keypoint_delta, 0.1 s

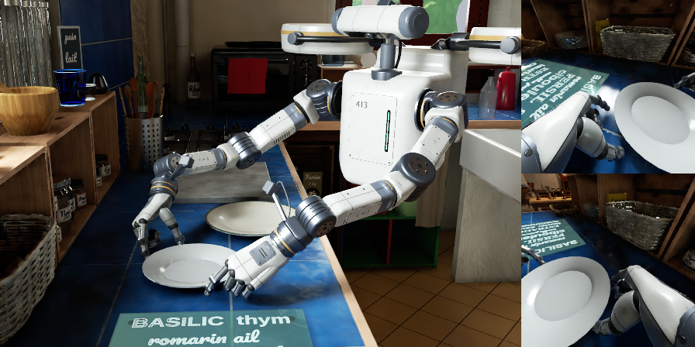R -209 502 1133, 39 82 -41, -72 0 -69, 50, tips 15 3 124, 15 91 125, 6 44 74, -10 41 66, -21 39 60. L -58 502 973, -40 82 41, 72 0 69, 45, tips 15 -3 125, 21 -91 126, 6 -35 76, -9 -33 67, -20 -34 60. Camera 518, 0 27 96, 100 -1 0

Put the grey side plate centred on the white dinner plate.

R500501501504500503498500497t501500500i499500500m500500499r500500500l500500500 L500500501502500504496500498t501500500i500500500m500500499r500501499l501500500
